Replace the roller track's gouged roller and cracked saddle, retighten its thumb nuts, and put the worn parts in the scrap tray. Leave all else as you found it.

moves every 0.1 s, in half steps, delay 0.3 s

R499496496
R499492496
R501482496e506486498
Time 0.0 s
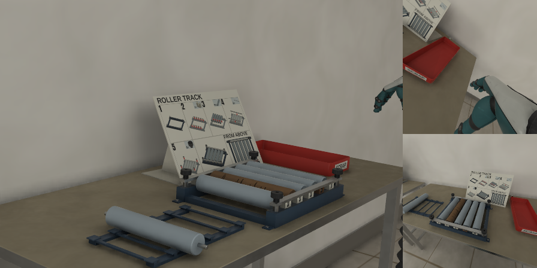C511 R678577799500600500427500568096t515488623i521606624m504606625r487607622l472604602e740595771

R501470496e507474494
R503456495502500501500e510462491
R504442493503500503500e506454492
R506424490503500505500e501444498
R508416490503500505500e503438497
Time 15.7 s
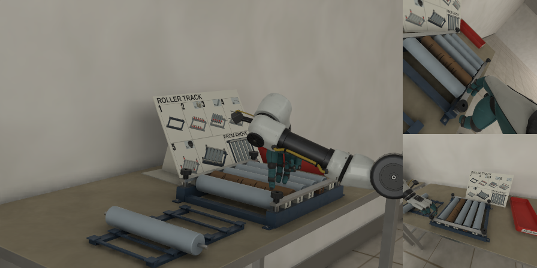C511 R555603627500600500546500589052t515513624i524580625m507581625r490540566l479539560e609579566

R501512498
hold
hold
hold
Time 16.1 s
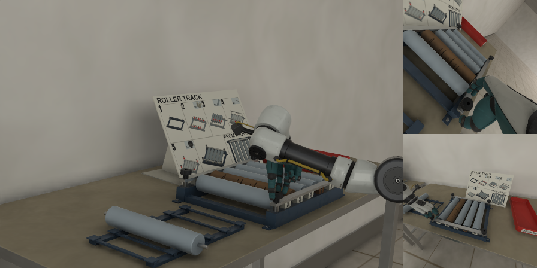C511 R555609627500600500546500589052t515513624i524580625m507581625r490540566l479539560e611580566

Rt500506500i500495500m500495500
hold
Rt500506500i500495500m500495500
Rt500504500i500495500m500495500
Rt500504500i500495500m500495500
Ri500495500m500495500
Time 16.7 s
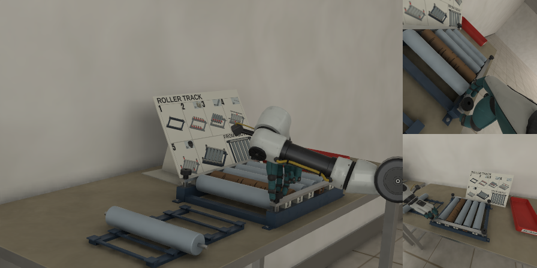C511 R555609627500600500546500589045t515517624i524577625m507577625r490540566l479539560e611580566

R501496498t500504500i500495500m500495500
Rt500504500i500495500m500496500
Rt500504500i500495500m500495500
Rt500504500i500495500m500495500
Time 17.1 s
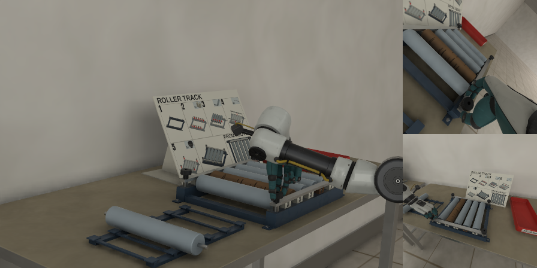C511 R555609627500600500546500589034t515522624i524571625m507571625r490540566l479539560e611580566

Rt500499500i500500499m500495500
Rt501515496i499493498m499494498r500500499l500500499
Rt503530489i498486495m499488494r500500497l501500497
Rt503533487i498484495m499487493
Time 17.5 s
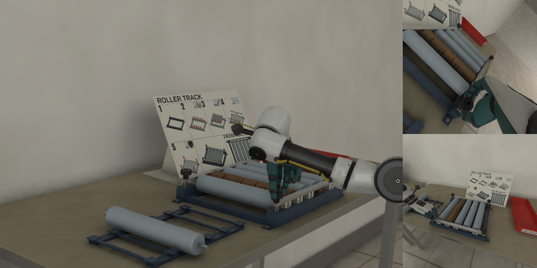C511 R555609627500600500546500589027t515524625i524566625m507566626r490540566l478539560e611580566

Rt503529490i498486496m499488495r500500497l501501497
Ri497485496m499487495r500500497l501500498
Rl500500498
Rr500500497l500500498
R502496499
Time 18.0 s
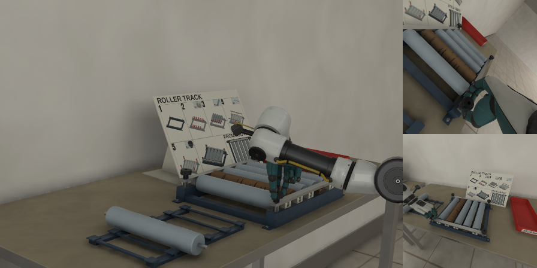C511 R555609627500600500546500589023t515527624i524565625m506565625r490540562l479540556e611581566

Ri498485495r500501497l500501498
hold
Rt503533487i498483494m500486494r500501498l500501498
Rt504536485i498481493m500484493
Rt505540482i497480492m500482492r499501498
R504496499500496500500l500501499
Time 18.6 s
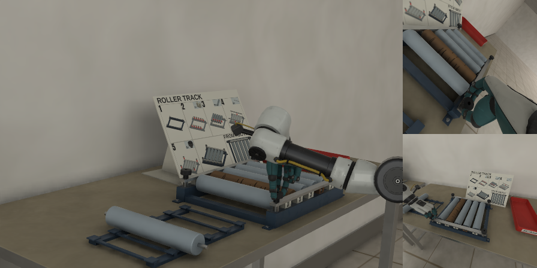C511 R555609627500600500546500589023t515527624i523565625m505565625r490541558l479541552e611580566

R504496499500488500500r500501499
R504496499500478500500m500483492r500502499
R503496497500466500500
R503496497502460499500
R501496498502458499500
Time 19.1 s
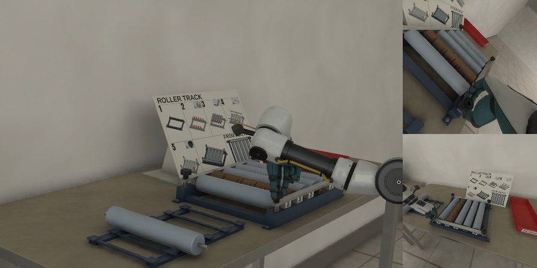C511 R555609627500600500542500591022t516526624i523564625m505564625r490542556l478542551e612581566

R501496498502456499500t501540481m500484492
R502496499500456500500
R502496499500456500500
R502496499500456500500
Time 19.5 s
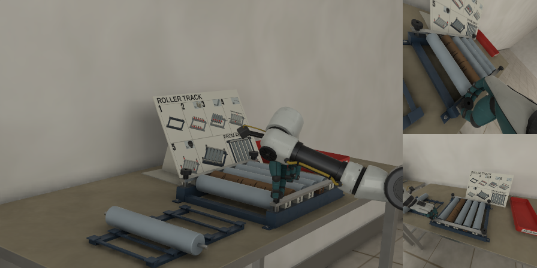C511 R555609627500600500518500598022t517527624i523565625m505563625r490543555l478542551e616584564

R501496498500456500500
R503496497500456500500
R503496497501456502500
R501496498502456501500t500539482i498479492
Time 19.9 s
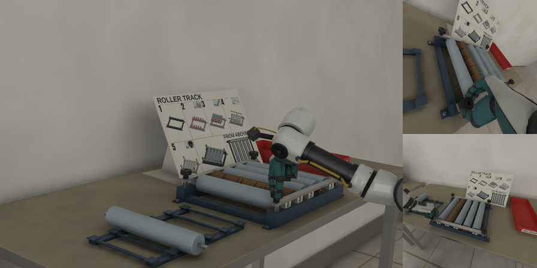C511 R555609627500600500489500599022t517527624i523565625m505563625r490543555l478542551e621587563

R502496499502456499500
R502496499500456500500
R502496499500456500500
R504496499500456500500
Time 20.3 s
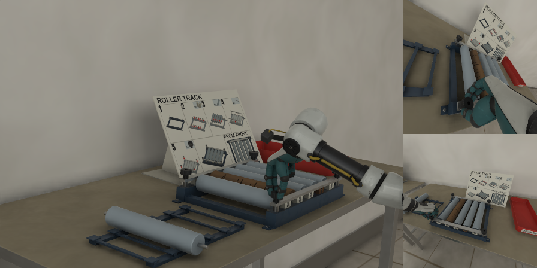C511 R555609627500600500462500592022t516527624i524565625m505564625r490543555l478542551e627590563

R504496499500456500500
R501496498500456500500
R501496498500456500500
R501496498500456500500
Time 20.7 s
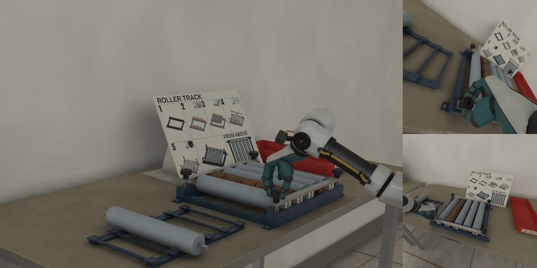C511 R555609627500600500437500578022t515527624i524565625m505564625r490543555l478542551e631591567

R502496499500460500500
R502496499500468500500
R502496499500480500500
R502496499500490500500
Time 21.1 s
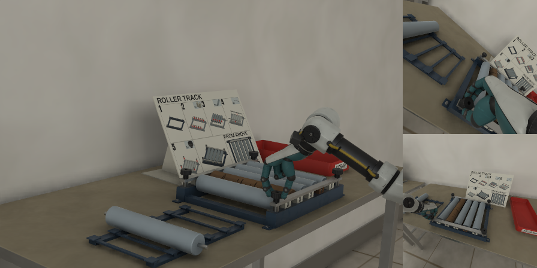C511 R555609627500600500418500557022t515528624i524565625m505564625r490543555l478542551e636592573

hold
hold
R502496499500492500500
R502496499500482500500
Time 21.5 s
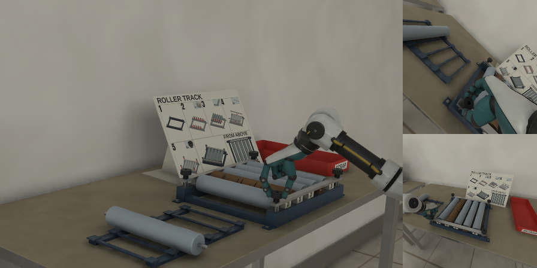C511 R555609627500600500412500547022t515528624i524565625m505564625r490543555l478542551e638592577

R502496499500470500500
R502496499500462500500
R502496499500458500500
R502496499500456500500
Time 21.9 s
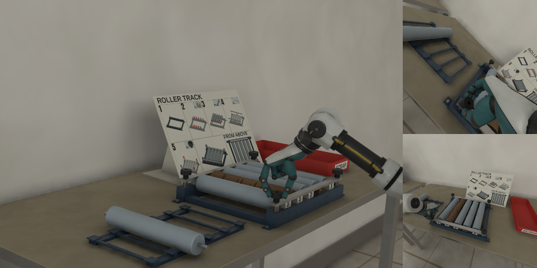C511 R555609627500600500408500540022t515528624i524565625m505565625r490543555l478542551e639592579

R502496499500456500500
R501496498500456500500
R501496498500458500500
R501496498500458500500
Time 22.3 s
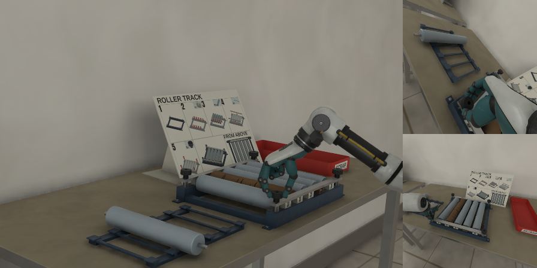C511 R555609627500600500401500514022t515528624i525565625m505565625r490543555l478542551e642590586

R502496499500456500500
R502496499500456500500
R502496499500456500500
R502496499500456500500i496478492m500481491
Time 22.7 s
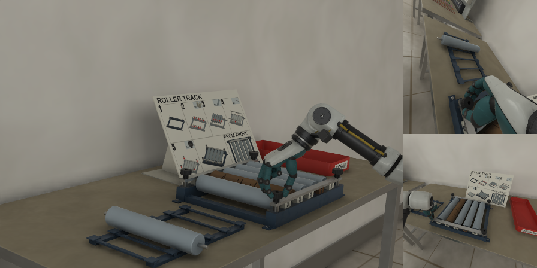C511 R555609627500600500401500486022t514528624i525565625m505565625r490543555l478542551e643588594

R502496499500454500500
R502496499500456500500
R502496499500456500500
R502496499500456500500
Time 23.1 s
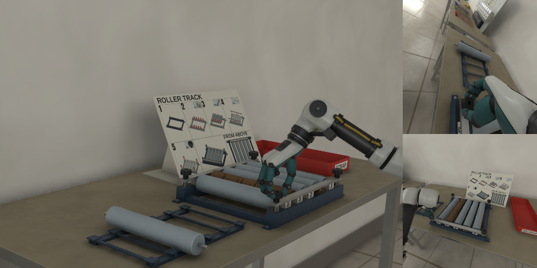C511 R555609627500600500409500459022t514528624i525565625m505565625r490543555l478542551e641584599

R500494500500456500500
R500494500500456500500
R500496500500456500500
R501494498502458499500t505538483i496478491m501481491
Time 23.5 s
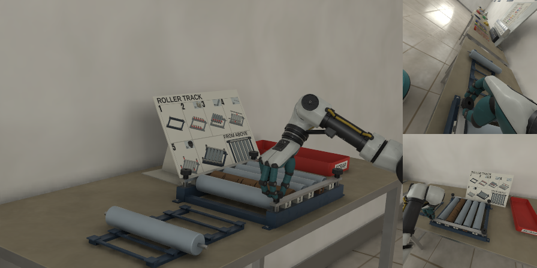C511 R555609627500600500424500434022t513528624i524564625m505565625r490543555l478542551e637581603

R501494498502464499500
R501496498502472499500
R501496498500484500500
Rt505535485i496480492m499483492
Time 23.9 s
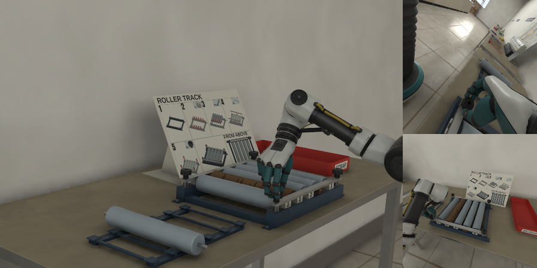C511 R555609627500600500445500416022t513528624i524564625m506565625r490543555l478542551e630577605

Rt504528490i496484494m499487495
Rt504527490
hold
R502494499
R500490500
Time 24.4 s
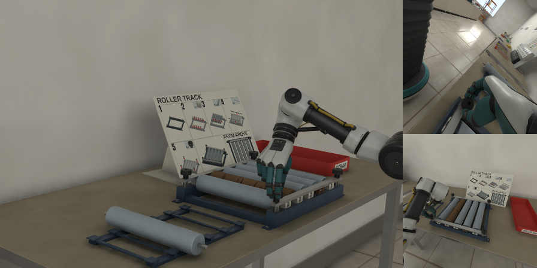C511 R555609627500600500454500411022t513527624i524565625m507566625r490543555l478542551e626575605

R500488500
Rt505531488i497481493m499484493
Rt506535486i497479492m499482492
Rt506538483i497477491m499481491
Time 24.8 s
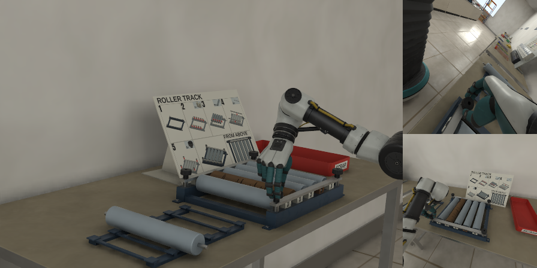C511 R555609627500600500454500411023t513527624i523565625m506566625r490543555l478542551e626575605

hold
Rt504530489i498483494m500485493
R499492498t501510497i499494498m501495498
R501496498502502499500t500499500i500501500m500501500
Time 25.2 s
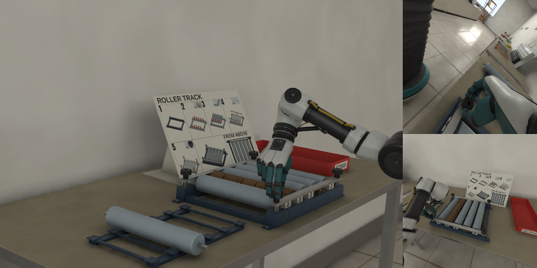C511 R555609627500600500454500411022t514528624i523565625m506565625r490543555l478542551e626575605

R501498498500516500500t500497500i499503500m500503500
R501498498500534500500t500495500i499505500m500505500
R501498498500558500500t500488500i499512500m500513500r500498504l500498503
R501498498500574500500t501490500i500512499m500511500l500499503
R501498498500584500500t501494500i501506500m500506500r500498507l501498506
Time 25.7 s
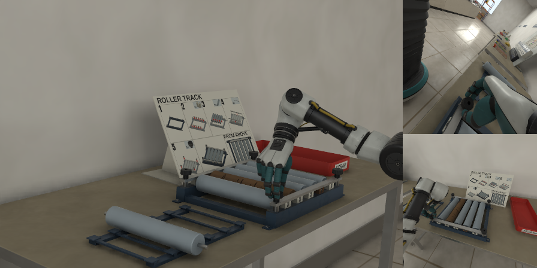C511 R555609627500600500448500414028t514525624i523568626m506568625r490543555l478542551e627576605

R501496498500586500500t501499500i501500500m501500500r500500504l501499504
R501496496501586502500r500500502l500500503
R501498496501584502500m500499500r500500502l500500502
R501498496502586499500l500499502
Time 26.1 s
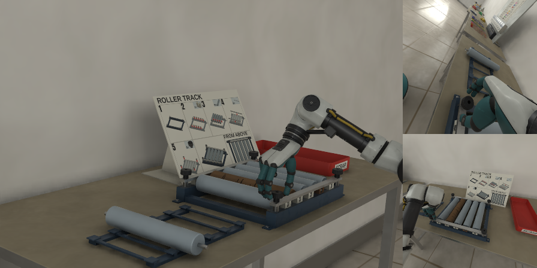C511 R555609628501600500414500448049t515515624i523579625m506579625r490541561l478540556e637581603

R499498496502588499500r500500502l501499502
R499496496502586499500r500500502
R499498496500586500500
R499498498499586498500r500499501
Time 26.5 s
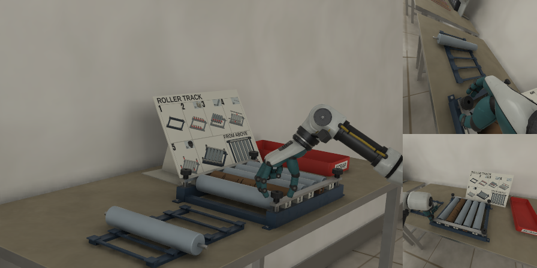C511 R556609627500600500400500502047t515515624i524578625m506578625r490541564l478539559e643588593

R499500498501586498500r500499501
R499498498501586498500
R499498496501586498500
R499498496501586498500
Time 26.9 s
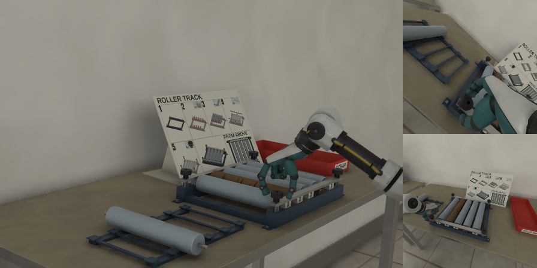C511 R556609628499600499417500556047t515515624i524578625m506578625r490540566l479539559e638592577

R499498496501588498500
R499498496499588498500
R499498496499586498500
R499498496499586498500
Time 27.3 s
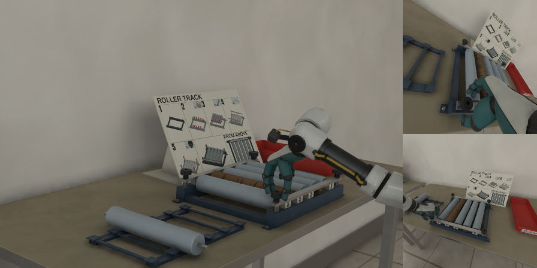C511 R556609628500600500460500592047t515515624i524578625m506578625r490540566l479539559e629590565

R501496496502584499500
R501496498502572499500
R501496498500554500500
R501496498500530500500
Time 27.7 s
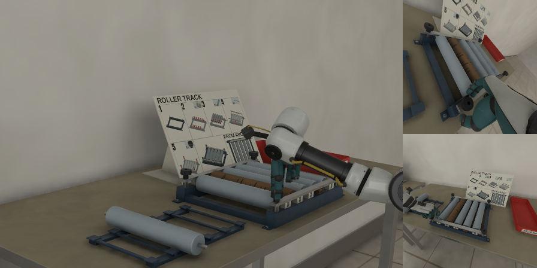C511 R555609627500600500516500599047t515515624i524578625m506578625r490540566l479539559e619585563

hold
hold
hold
R499496498
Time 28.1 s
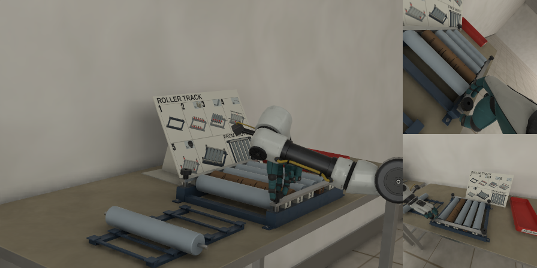C511 R556609627500600500546500589047t515515624i524578625m506578625r490540566l479539559e612581566

Rt500505500i500495500m500495500
hold
Ri500495500m500495500
Rt500504500i500495500m500495500
Ri500495500m500495500
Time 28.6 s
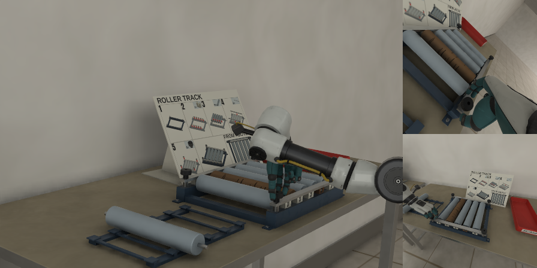C511 R555609627500600500546500589042t515518624i524575625m506575625r490540566l479539559e611581566

Rt500503500i500495500m500495500
Rt500504500i500495500m500495500
Ri500495500m500495500
Rt500504500i500497500m500495500
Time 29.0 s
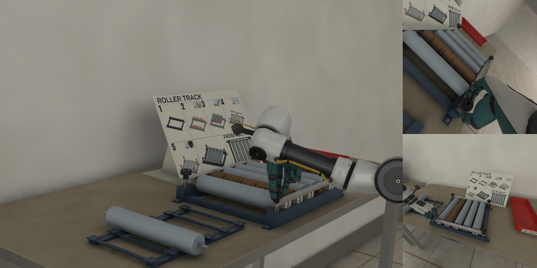C511 R555609627500600500546500589032t515522624i524569625m506569625r490540566l479539559e611581566

Rt500506499i499496499m500497499
Rt502522493i498489496m500490495r500500498l500500498
Rt504536485i497481493m499483491r500500497
Rt504540482i497479492m499481490r500500497l501500497
Ri497478492m499481491r500500497
Rr500500497l501501497
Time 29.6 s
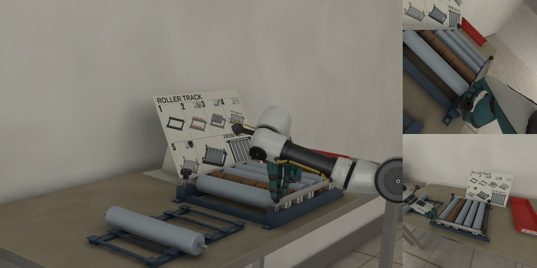C511 R555609627500600500546500589024t515525624i523565625m506564625r490540566l479539559e611581566

Rr500500497
Rr500500497l500500498
Rr500501497l500500498
R503496497500496500500
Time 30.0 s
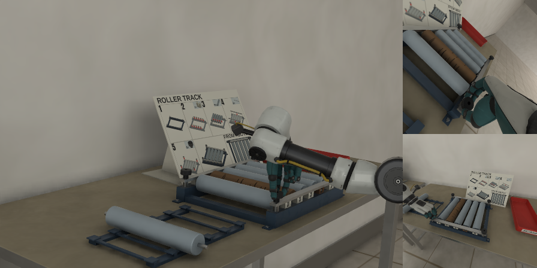C511 R555609627500600500546500589022t515527624i523565625m504563625r490540562l480539556e611581566

R503496497500490500500
R501496498500478500500r500501498l500501499
R501496498500468500500
R501496498500460500500
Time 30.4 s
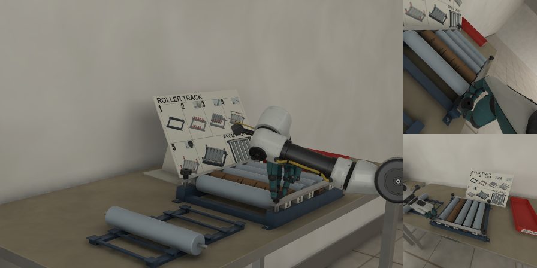C511 R555609627500600500546500589022t516527624i523565625m504563625r490541558l479540553e612581566

R501496498500456500500t502538482r499501499l500501499
R501494498500456500500
R501494498500456500500
R501494498500458500500
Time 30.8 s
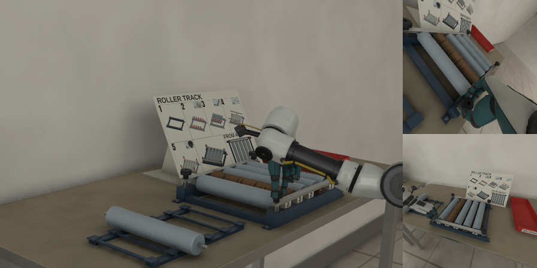C511 R555609627500600500528500596021t517527624i523565625m503563625r490541557l479541552e615583564

R501494498500456500500
R501494498500456500500t501538483i497477491r500501499
R501494498500456500500
R501494498500458500500
